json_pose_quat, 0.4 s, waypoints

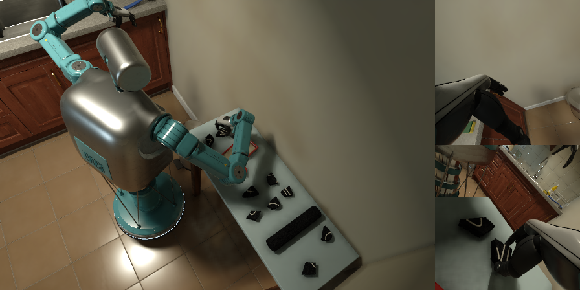R 409 -258 826, 0 0 -100, 8 100 0, 24, tips 15 20 124, 16 73 125, 6 44 67. L 431 368 1130, 0 0 -100, -100 0 0, 96, tips 15 12 123, 21 -106 124, 4 -106 125. Base. Camera -322 -654 2055, 45 26 -86, 58 -81 6
{"right": {"position": [0.409, -0.258, 0.826], "rotation": [0.001, -0.042, -0.999, 0.001], "gripper": 0.024, "thumb": [0.015, 0.020, 0.124], "index": [0.016, 0.073, 0.125], "middle": [0.006, 0.044, 0.067]}, "left": {"position": [0.431, 0.368, 1.130], "rotation": [0.000, -0.707, 0.707, 0.000], "gripper": 0.096, "thumb": [0.015, 0.012, 0.123], "index": [0.021, -0.106, 0.124], "middle": [0.004, -0.106, 0.125]}, "base": [0.000, 0.000, 0.000]}

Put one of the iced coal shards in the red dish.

{"right": {"position": [0.409, -0.259, 0.866], "rotation": [0.000, -0.043, -0.999, 0.002], "gripper": 0.008, "thumb": [0.016, 0.032, 0.122], "index": [0.017, 0.060, 0.123], "middle": [0.006, 0.044, 0.064]}}
